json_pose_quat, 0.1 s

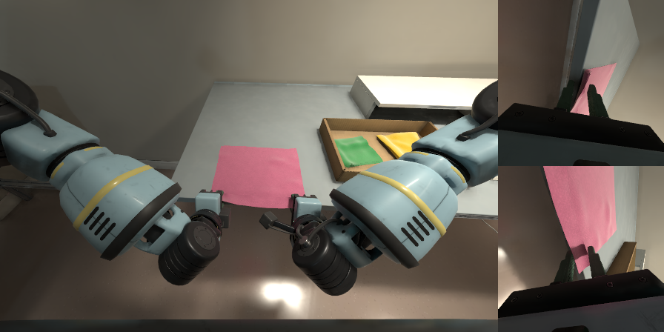R 452 -124 11, 80 -5 -60, 60 -4 80, 26. L 463 81 12, 80 -5 -60, 60 -3 80, 26. Base. Head 0 49. Camera 215 0 435, 66 0 -75, 0 -100 0
{"right": {"position": [0.452, -0.124, 0.011], "rotation": [0.326, 0.654, 0.611, 0.306], "gripper": 0.026}, "left": {"position": [0.463, 0.081, 0.012], "rotation": [0.327, 0.652, 0.614, 0.304], "gripper": 0.026}, "base": [0.000, 0.000, 0.000], "head": [-0.001, 0.850]}

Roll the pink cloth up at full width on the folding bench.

{"right": {"position": [0.452, -0.125, 0.014], "gripper": 0.022}, "left": {"position": [0.463, 0.081, 0.015], "rotation": [0.324, 0.653, 0.612, 0.306], "gripper": 0.022}}
